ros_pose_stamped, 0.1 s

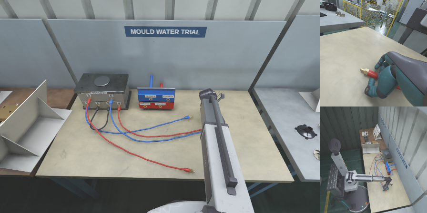R 608 -193 11, 16 -35 -93, -96 -28 -6, 15, tips 17 24 104, 17 72 105, 6 36 86, -8 31 78, -18 32 70. Base. Camera 32 172 823, 66 1 -75, 2 -100 0
pose: {position: {x: 0.6078, y: -0.1934, z: 0.0112}, orientation: {x: 0.781, y: -0.594, z: 0.170, w: 0.092}}
gripper: {position: 0.0151}
thumb: {thumb_x: 0.0170, thumb_y: 0.0240, thumb_z: 0.1039}
index: {index_x: 0.0170, index_y: 0.0717, index_z: 0.1053}
middle: {middle_x: 0.0063, middle_y: 0.0364, middle_z: 0.0864}
ring: {ring_x: -0.0084, ring_y: 0.0312, ring_z: 0.0782}
little: {little_x: -0.0180, little_y: 0.0320, little_z: 0.0698}
base: {forward: 0.0000, left: 0.0000, turn_left: 0.000}

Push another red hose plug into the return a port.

pose: {position: {x: 0.6070, y: -0.1929, z: -0.0015}, orientation: {x: 0.781, y: -0.595, z: 0.169, w: 0.092}}
thumb: {thumb_x: 0.0169, thumb_y: 0.0244, thumb_z: 0.1041}
index: {index_x: 0.0169, index_y: 0.0715, index_z: 0.1052}
middle: {middle_x: 0.0063, middle_y: 0.0360, middle_z: 0.0858}
ring: {ring_x: -0.0084, ring_y: 0.0311, ring_z: 0.0779}
little: {little_x: -0.0176, little_y: 0.0317, little_z: 0.0696}
base: {forward: 0.0001, left: -0.0001, turn_left: 0.000}
